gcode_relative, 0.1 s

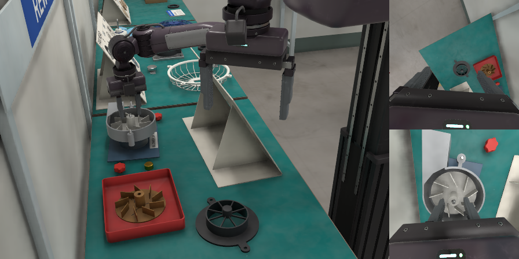R 477 -406 897, 0 0 -100, -99 -11 0, 43. L 344 237 1208, 0 0 -100, 82 -57 0, 110. Base. Camera 562 795 1514, -20 -84 -50, -97 26 -4

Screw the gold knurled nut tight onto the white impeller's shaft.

T1 G91 G1 X-2.5 Y8.1 Z9.7 A0.2 B0.4 C4.6 S38.4
